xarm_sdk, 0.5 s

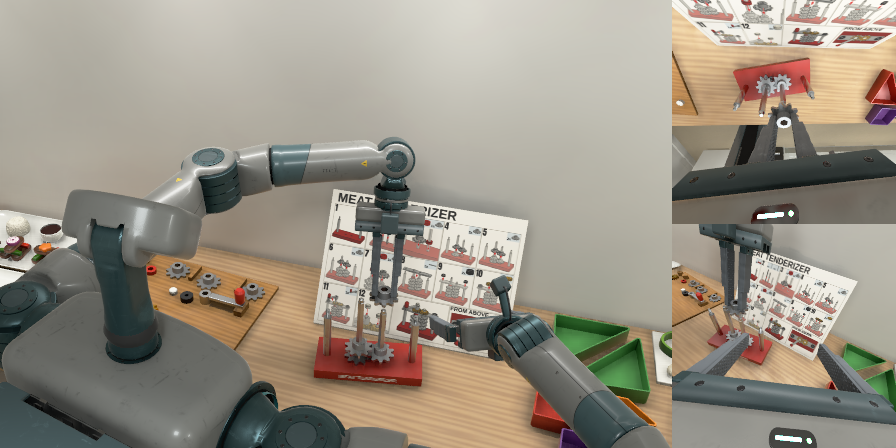R 608 -273 228, 65 53 -54, 63 -78 0, 128. L 624 -90 210, -32 -14 -94, 40 -92 0, 25. Base. Camera -460 -565 1169, 73 39 -57, 49 -87 2
right.set_servo_cartesian([608.3, -273.2, 227.9, 179.8, -57.0, 39.2])
right.set_gripper_position(850)
left.set_servo_cartesian([624.0, -90.1, 210.0, -179.9, 20.2, 23.8])
left.set_gripper_position(166)
base.move(0.0, 0.0, 0.0)

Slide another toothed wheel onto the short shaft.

right.set_servo_cartesian([608.2, -273.5, 227.8, 179.8, -57.0, 39.2])
left.set_servo_cartesian([623.1, -91.5, 192.6, -179.9, 20.1, 23.8])
left.set_gripper_position(3)
base.move(-0.2, 0.2, 0.0)
